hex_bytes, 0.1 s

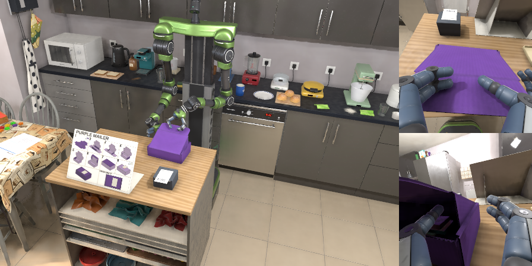R -263 1148 1848, -3 -19 -98, -100 5 2, 81, tips 0 -51 146, 12 47 147, -12 47 147. L -131 1092 1825, -27 61 -74, -94 0 34, 40, tips 0 29 130, 12 -28 131, -12 -28 131. Base. Camera 1249, 2 52 85, 100 -4 0

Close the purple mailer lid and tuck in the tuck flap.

81E8327A48AF7488D55E3800800800800800800800800800800800800800800800AF1800800800800800800800800800800800800
